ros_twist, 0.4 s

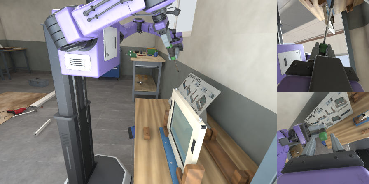R 409 131 490, 44 37 -82, -14 -87 -47, 50. L 452 168 408, -12 -85 -52, 89 -33 33, 27. Base. Camera 353 -678 496, -11 92 -37, 99 13 5

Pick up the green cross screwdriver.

right_twist: {linear: {x: 0.045, y: 0.036, z: -0.081}, angular: {x: 0.00, y: 0.00, z: 0.00}}
right_gripper: {position: 0.050}
left_twist: {linear: {x: 0.000, y: 0.000, z: 0.000}, angular: {x: 0.00, y: 0.00, z: 0.00}}
left_gripper: {position: 0.017}
cmd_vel: {linear: {x: 0.000, y: 0.000}, angular: {z: 0.000}}
